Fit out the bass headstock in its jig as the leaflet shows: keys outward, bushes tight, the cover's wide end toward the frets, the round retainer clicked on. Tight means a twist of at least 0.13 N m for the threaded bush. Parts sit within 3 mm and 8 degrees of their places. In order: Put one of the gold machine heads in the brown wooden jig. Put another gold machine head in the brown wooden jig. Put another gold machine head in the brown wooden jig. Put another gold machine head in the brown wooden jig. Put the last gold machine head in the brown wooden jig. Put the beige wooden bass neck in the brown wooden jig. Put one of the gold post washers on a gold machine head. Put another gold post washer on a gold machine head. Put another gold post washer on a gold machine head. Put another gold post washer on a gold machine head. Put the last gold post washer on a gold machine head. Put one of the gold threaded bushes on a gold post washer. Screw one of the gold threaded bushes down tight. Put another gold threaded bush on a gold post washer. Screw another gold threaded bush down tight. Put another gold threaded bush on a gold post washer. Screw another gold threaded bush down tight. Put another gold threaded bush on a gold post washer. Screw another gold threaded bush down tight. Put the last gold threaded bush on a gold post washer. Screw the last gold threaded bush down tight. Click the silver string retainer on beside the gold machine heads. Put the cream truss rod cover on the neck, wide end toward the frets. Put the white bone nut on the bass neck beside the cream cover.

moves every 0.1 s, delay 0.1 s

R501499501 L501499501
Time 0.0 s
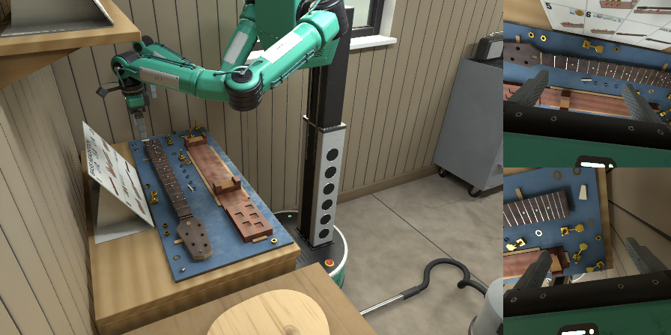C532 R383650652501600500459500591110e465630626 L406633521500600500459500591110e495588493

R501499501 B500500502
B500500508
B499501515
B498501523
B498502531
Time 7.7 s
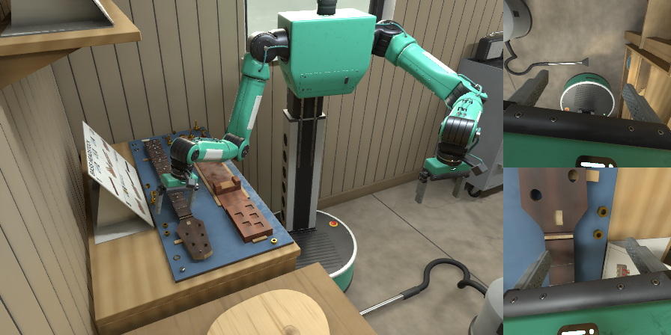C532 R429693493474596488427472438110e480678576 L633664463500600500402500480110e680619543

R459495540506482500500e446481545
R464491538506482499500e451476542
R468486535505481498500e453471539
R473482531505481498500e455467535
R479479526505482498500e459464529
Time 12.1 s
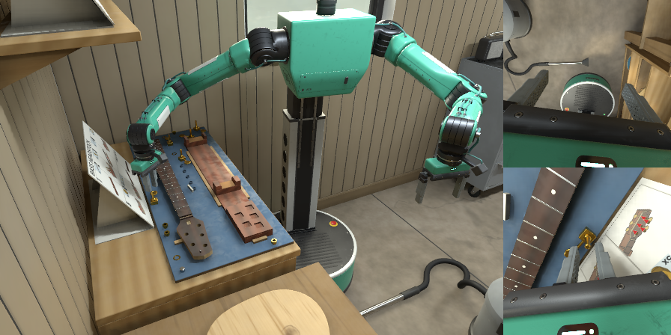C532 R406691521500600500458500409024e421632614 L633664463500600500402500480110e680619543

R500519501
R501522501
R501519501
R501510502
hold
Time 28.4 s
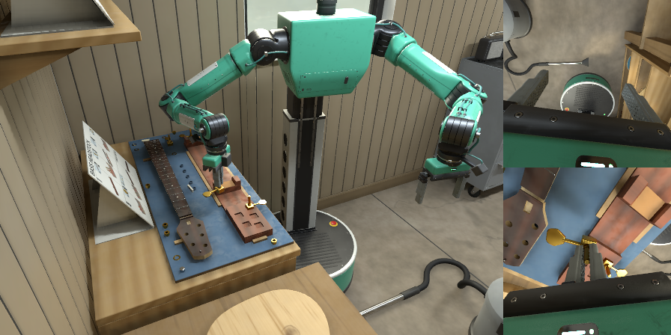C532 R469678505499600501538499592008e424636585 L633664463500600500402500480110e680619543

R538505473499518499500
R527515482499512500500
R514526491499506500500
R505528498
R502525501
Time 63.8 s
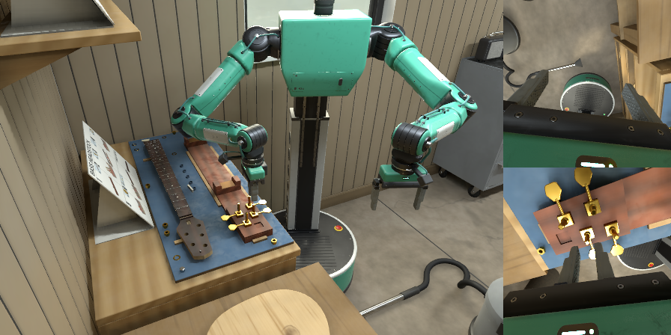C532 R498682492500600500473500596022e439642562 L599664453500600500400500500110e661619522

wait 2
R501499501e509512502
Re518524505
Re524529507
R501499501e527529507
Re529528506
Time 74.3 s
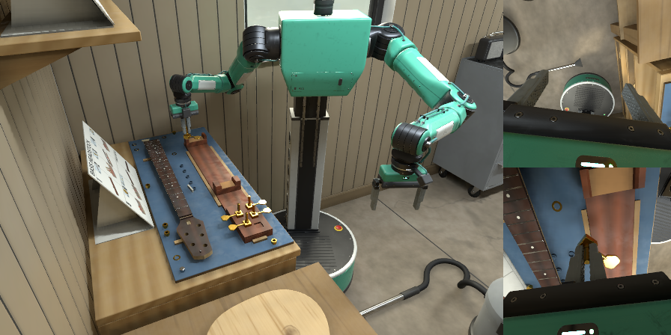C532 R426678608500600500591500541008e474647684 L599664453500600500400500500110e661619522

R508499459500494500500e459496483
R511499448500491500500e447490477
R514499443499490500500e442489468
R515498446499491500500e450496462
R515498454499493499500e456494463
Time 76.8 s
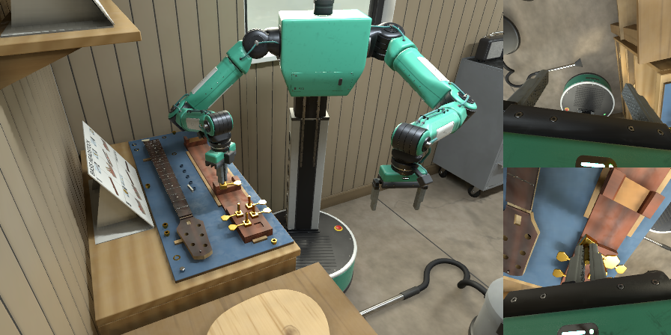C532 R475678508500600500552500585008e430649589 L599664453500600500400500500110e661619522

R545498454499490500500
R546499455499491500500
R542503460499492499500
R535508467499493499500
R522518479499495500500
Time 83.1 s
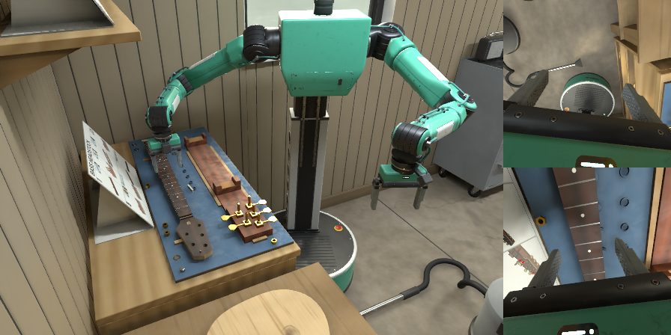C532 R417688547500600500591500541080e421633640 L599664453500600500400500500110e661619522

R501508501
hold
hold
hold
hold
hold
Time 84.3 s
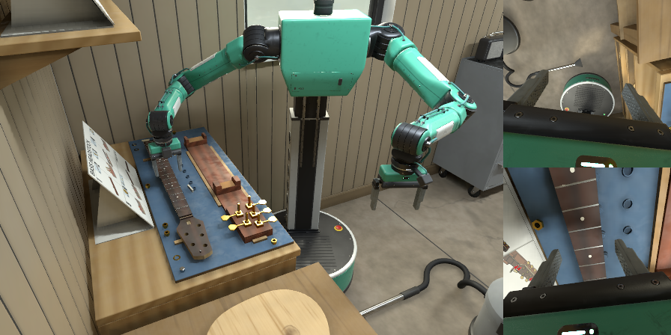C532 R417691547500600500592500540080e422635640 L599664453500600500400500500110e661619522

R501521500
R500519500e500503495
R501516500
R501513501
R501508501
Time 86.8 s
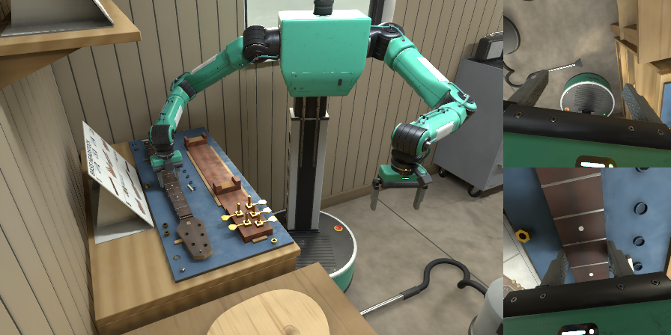C532 R417704547500600500592500540056e424638639 L599664453500600500400500500110e661619522

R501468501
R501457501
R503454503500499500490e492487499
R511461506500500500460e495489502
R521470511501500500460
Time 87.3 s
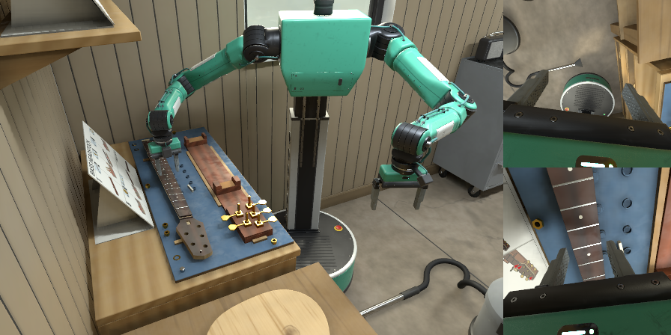C532 R417688547500600500591500541056e422634641 L599664453500600500400500500110e661619522

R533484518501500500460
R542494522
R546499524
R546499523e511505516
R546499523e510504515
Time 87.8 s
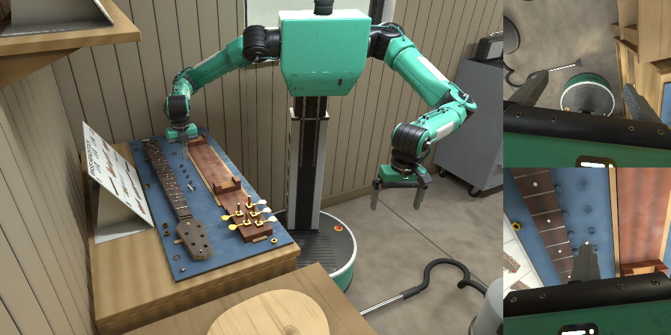C532 R435680556500600500592500540000e426636649 L599664453500600500400500500110e661619522

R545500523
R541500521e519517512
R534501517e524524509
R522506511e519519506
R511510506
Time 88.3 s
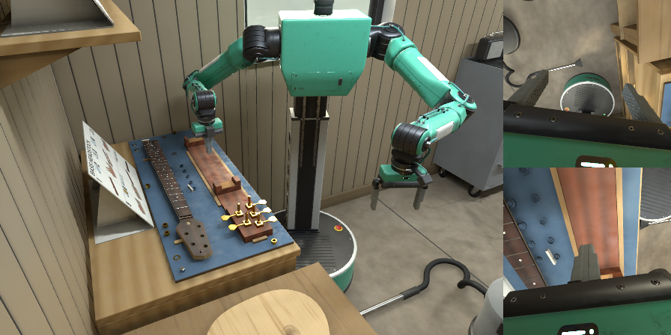C532 R457680568500600500591500540000e436642657 L599664453500600500400500500110e661619522

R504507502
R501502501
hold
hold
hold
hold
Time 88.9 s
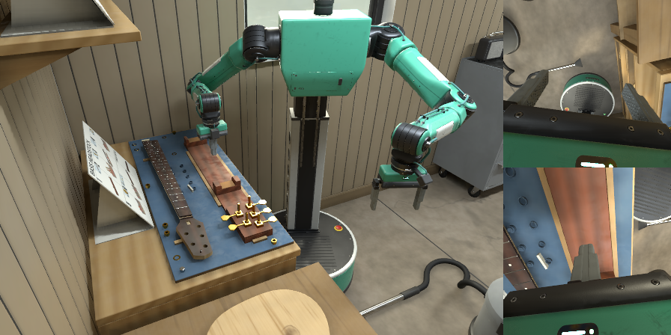C532 R459683569500600500591500540000e438645658 L599664453500600500400500500110e661619522

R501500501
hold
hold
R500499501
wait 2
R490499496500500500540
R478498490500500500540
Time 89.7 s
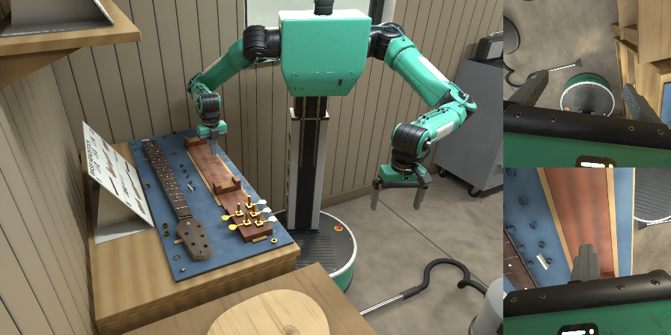C532 R459684569500600500591500540000e438645658 L599664453500600500400500500110e661619522

R465498484500500500540
R456498479499500501540e483493482
R451498476499500501532e480491479
R449497476500499500500e480491476
R449496477e481491475
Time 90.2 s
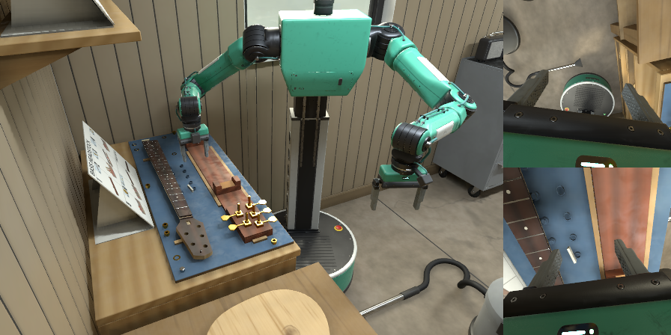C532 R439683559500600500591500540080e432642651 L599664453500600500400500500110e661619522

R453498478e483491476
R464506482e487494481
R476514488
R488518495
R497517500
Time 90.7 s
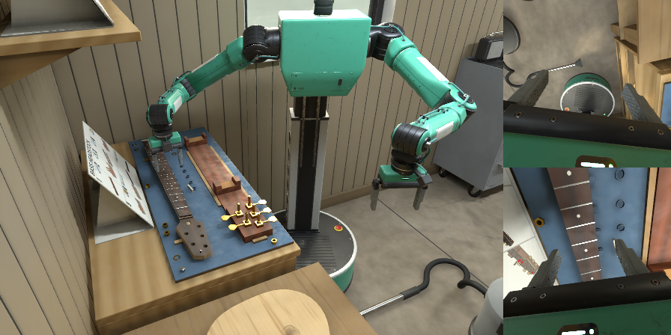C532 R418685548501600501591499541080e424639640 L599664453500600500400500500110e661619522

R501511502
hold
hold
hold
R501509500
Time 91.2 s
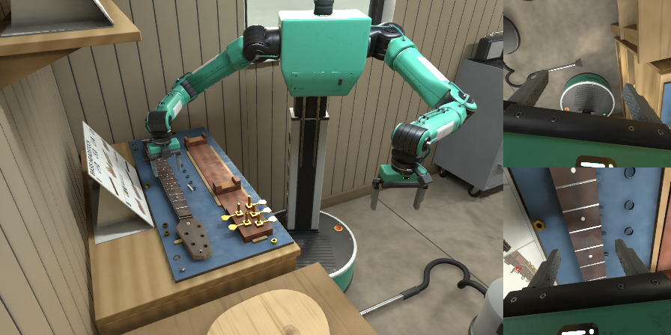C532 R416691547500600500591500541080e425640640 L599664453500600500400500500110e661619522

R501520500
R501522500
R502519500
R501517501
R501514501e501502498
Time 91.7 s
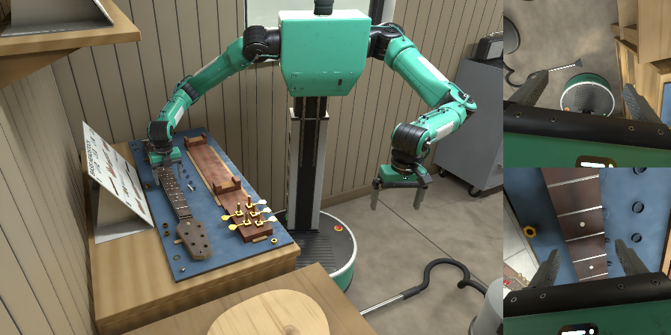C532 R416700547500600500591499541080e427643639 L599664453500600500400500500110e661619522

R501507501
hold
R501499501
R501499501500500500460
R501499501500500500460
R501498501500500500460
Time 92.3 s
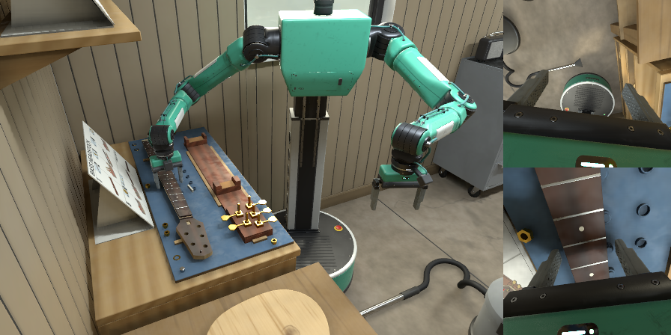C532 R416705547500600500591499541077e427643639 L599664453500600500400500500110e661619522

R501498501499500501460
R501498501499500501490
R501498501500500500490
R501498501500500500490
hold
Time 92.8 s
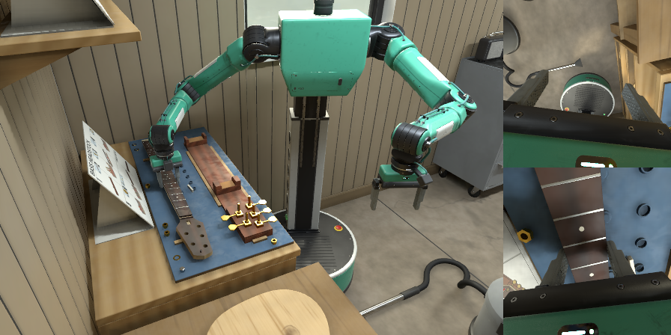C532 R416705547500600500591500541056e428643639 L599664453500600500400500500110e661619522

hold
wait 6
R501492501
R501487501
R501485500
R501484501
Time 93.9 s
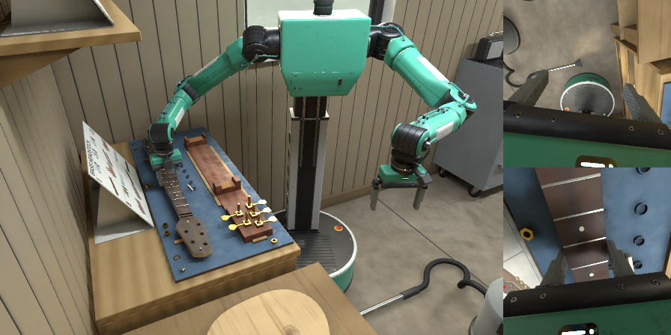C532 R416702547500600500591500541056e427643640 L599664453500600500400500500110e661619522

R501488501
hold
hold
hold
hold
R501483501
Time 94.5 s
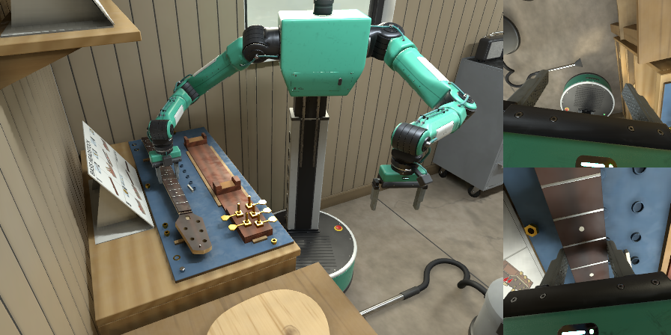C532 R416700547500600500591500541056e427642640 L599664453500600500400500500110e661619522

R501469501
R501459502e491488497
R505458504e491488498
R518467509e498495504
R531479515e505502510
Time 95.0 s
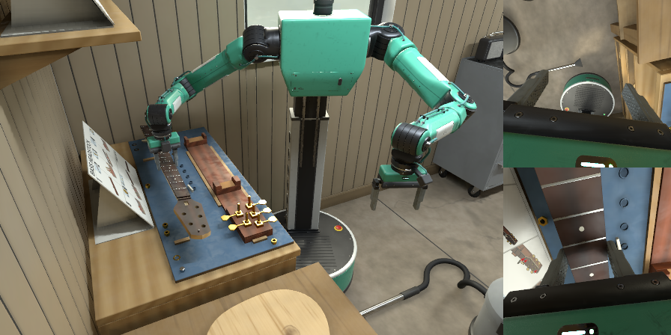C532 R417683548500600500591500541056e424638640 L599664453500600500400500500110e661619522

R539489520e510505514
R543495522e512506516
R544497522e512506515
R545498522e512506514
R544498521501500499500e512506513
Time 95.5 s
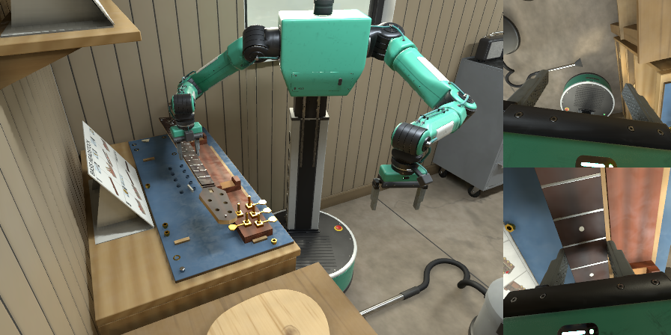C532 R439680559499600500591501540056e430641649 L599664453500600500400500500110e661619522

R543498521e511505512
R537498518e509505511
R532500516500499500500
R520504510
R510508505
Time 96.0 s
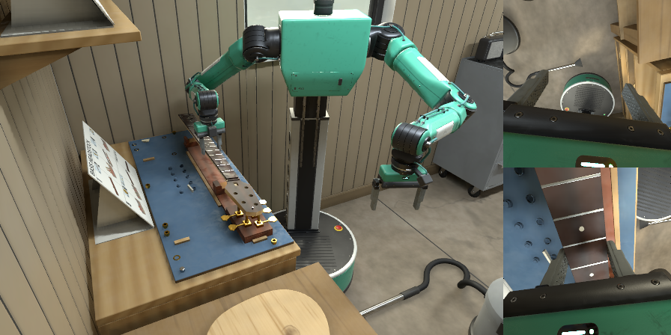C532 R458681568500600500592500540056e437644657 L599664453500600500400500500110e661619522

R503505502
hold
hold
hold
R502497501501500498500
R502497501502500495500
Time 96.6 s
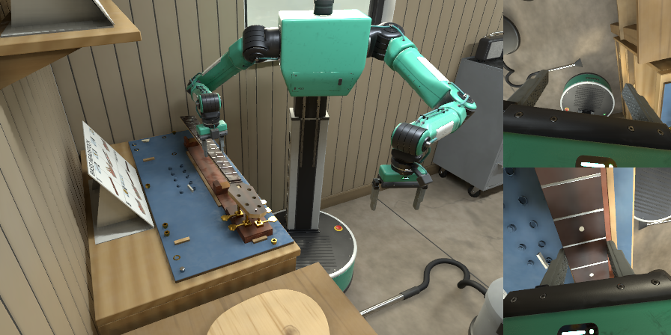C532 R459683569500600500591500540056e438645658 L599664453500600500400500500110e661619522

R501497501502500494500
R501497501502501495500
R502497501503501495500
R502497501503500495500
hold
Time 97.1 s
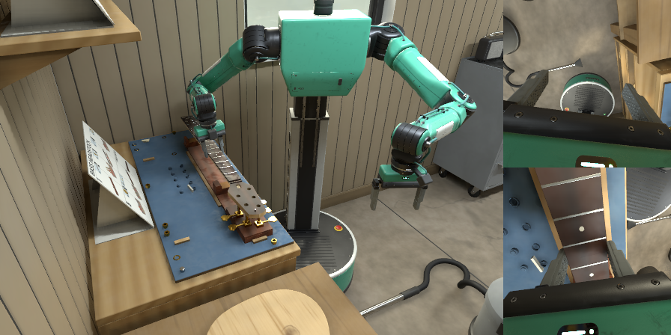C532 R460683569510599505591489539056e438646656 L599664453500600500400500500110e661619522

R501497501500500499500
R501497502
hold
hold
hold
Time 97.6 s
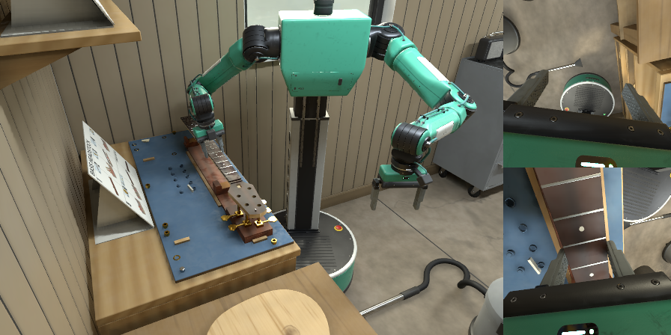C532 R460683569513599506591485540056e439646656 L599664453500600500400500500110e661619522

R501498501
hold
R501498501
hold
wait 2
R501501501
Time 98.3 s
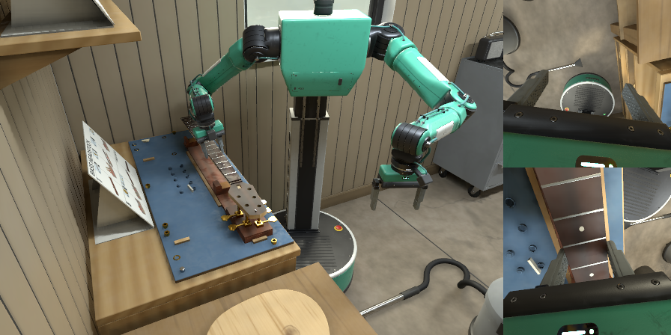C532 R460684569513599506591485540056e439646656 L599664453500600500400500500110e661619522

R501505501
R501507502
R501508502
R501509501
R501508501
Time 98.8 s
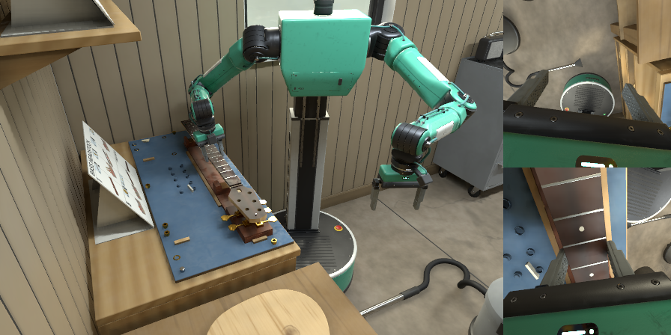C532 R460688569513599506591485540056e440647657 L599664453500600500400500500110e661619522

R501508501e499500499
R501509501e499500499
R501508501e500501498
R501507501e501502498
R501505501e500502498
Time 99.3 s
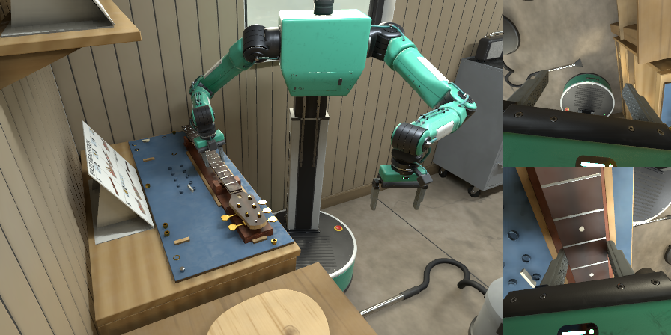C532 R460695569513599506591485540056e441648658 L599664453500600500400500500110e661619522

R501503501e500502498
R501501501e500501498
Re499501498
hold
hold
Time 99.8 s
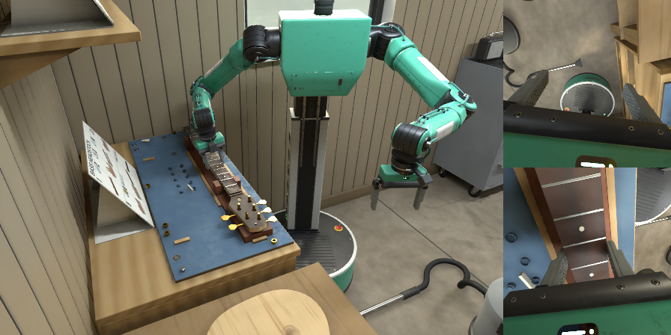C532 R460697569513599506591486540056e441648658 L599664453500600500400500500110e661619522

R501501501500500500516
hold
hold
hold
R501497501
R501486501
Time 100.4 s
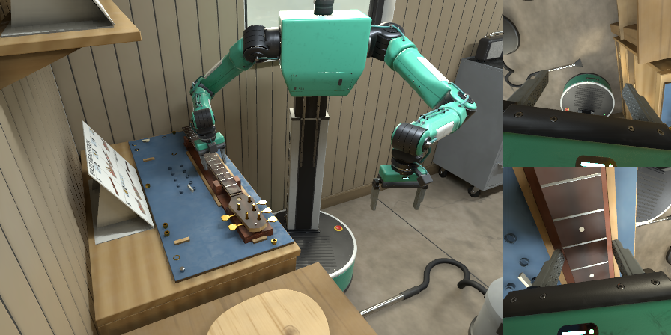C532 R460697569513599506591486539072e441648658 L599664453500600500400500500110e661619522

R499473499
R495467492499499501500
R491468485499497503500e480494477
R489478482499497504500e480494476
R490491484499498503500e486497480
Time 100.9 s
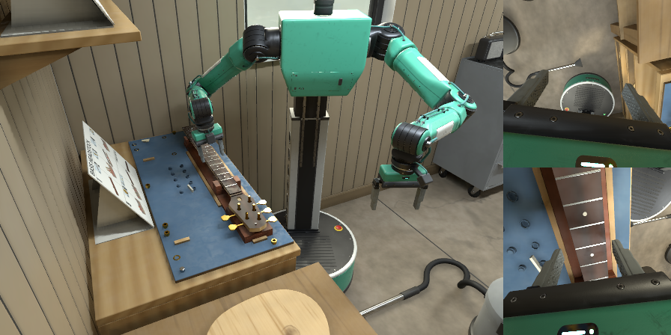C532 R458686566512599505590487541072e436647653 L599664453500600500400500500110e661619522

R492497487499498502500e490499485
R493498487499498502500e490498485
R489499478498497504500
R483499469497496505460
R480499461497494504500
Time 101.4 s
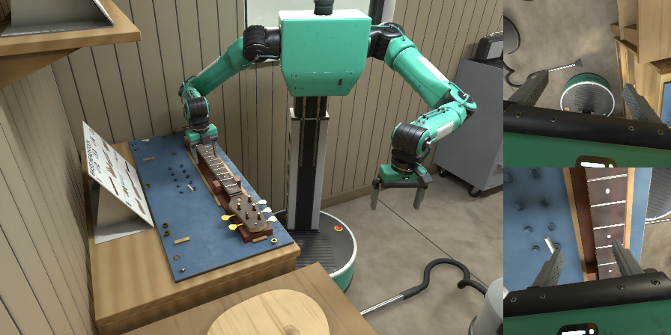C532 R452682555505600503589494546072e430645643 L599664453500600500400500500110e661619522

R480499458498494503500
R485498466499496502500
R490498477499497502500
R495498486499497501500e493495485
R496498488499498500500
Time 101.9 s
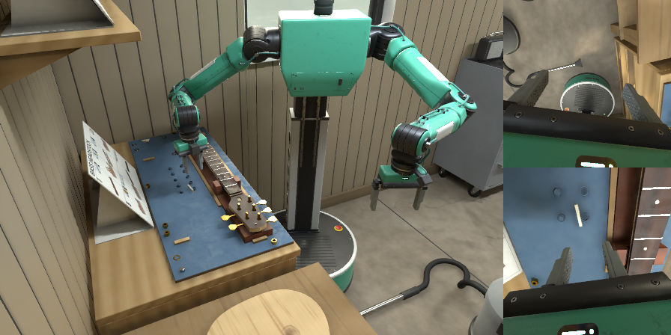C532 R443683536500600501585499553034e423643625 L599664453500600500400500500110e661619522

R494498479499497500500
R491499468499496500500
R490499462500495500500
R491499462500495500500
R493498470499496500500
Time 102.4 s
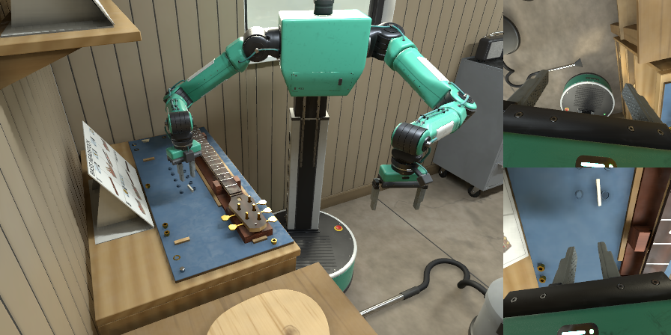C532 R439683522500600501581499559032e421641612 L599664453500600500400500500110e661619522

R497498481499497500500
R499498486499497500500
R498498484
R496498472499497501500
R496499462500495501500
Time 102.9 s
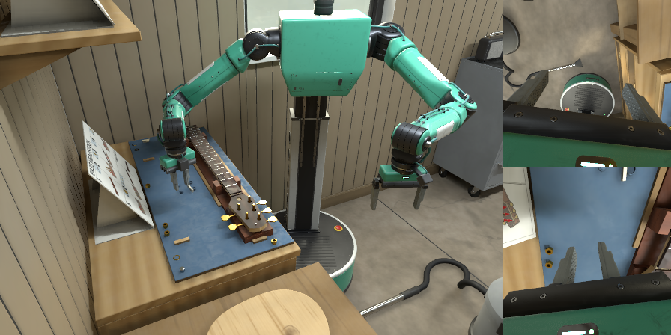C532 R436682509501600500577499564032e423642599 L599664453500600500400500500110e661619522

R497499460500494500500
R498498464499495500500
R500497475499497500500
R501498485499498501500
R501498485499498501500
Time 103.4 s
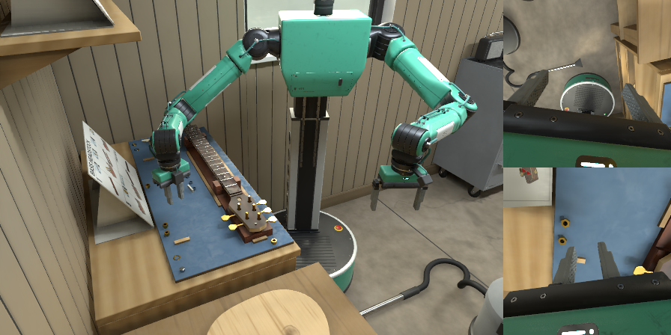C532 R435682489501600501571499570032e428643581 L599664453500600500400500500110e661619522

R501498479500497500500
R502499466500495500500
R504499453499494500500
R506498446499493500500
R508499444500493501500e530480443
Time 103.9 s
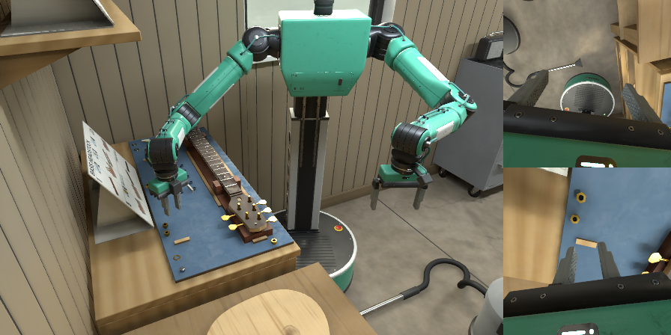C532 R436683473501600500566499575032e436642565 L599664453500600500400500500110e661619522

R507507455499495501500
R505516469499496501500
R503526484
R501530494
R500529500
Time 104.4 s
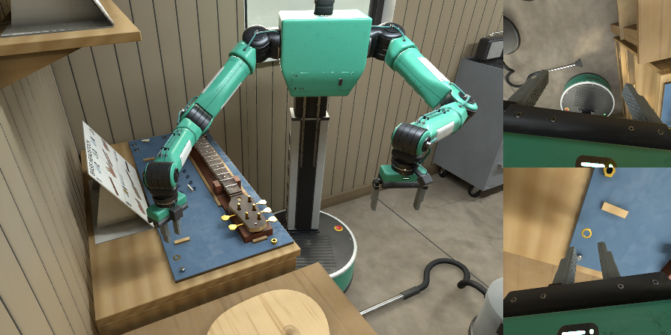C532 R439690452500600501559499581032e449635544 L599664453500600500400500500110e661619522

R501523501
R501512501
hold
hold
hold
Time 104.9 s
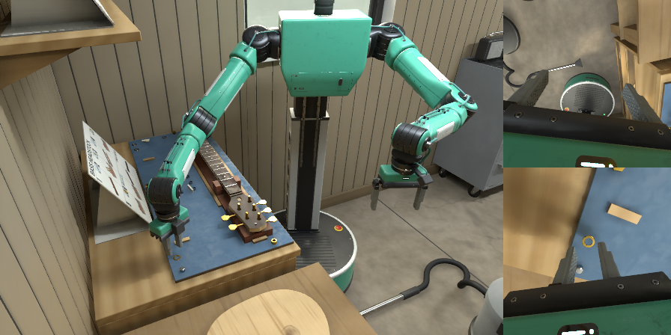C532 R439700451500600501559500581032e452637543 L599664453500600500400500500110e661619522

R501499502
hold
R502504501
R503513501
R504517502
R503514502
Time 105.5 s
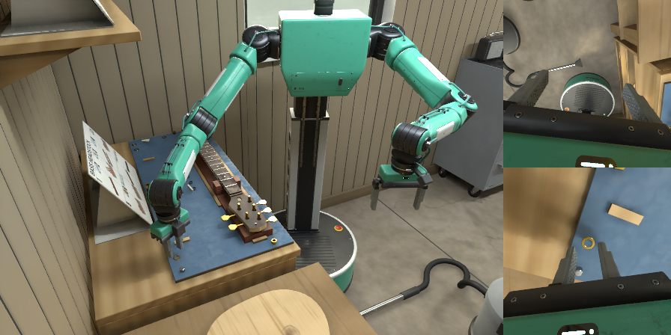C532 R439703451500600500559500581032e453638543 L599664453500600500400500500110e661619522

R501509501
R501506501
R501502502
R501500502
hold
